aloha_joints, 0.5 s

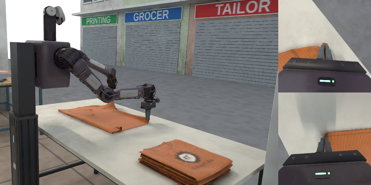R joints 42 5 10 53 -32 -95 -72, 639 -277 39, 0 0 -100, -100 -7 0, 4. L joints 90 5 -135 40 -59 1 3, 715 247 71, 34 39 -86, 75 -67 0, 4. Torso joints 750. Base. Camera -579 -1485 524, 67 72 -18, 74 -67 5
[1.566, 0.084, -2.353, 0.695, -1.027, 0.021, 0.048, 0.04, 0.729, 0.083, 0.170, 0.920, -0.564, -1.663, -1.258, 0.03, 0.750, 0.000, 0.000, 0.000]

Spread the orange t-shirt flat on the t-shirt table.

[1.582, 0.098, -2.321, 0.725, -1.062, -0.009, 0.062, 0.05, 0.722, 0.078, 0.180, 0.940, -0.570, -1.680, -1.257, 0.00, 0.750, 0.000, 0.000, 0.000]
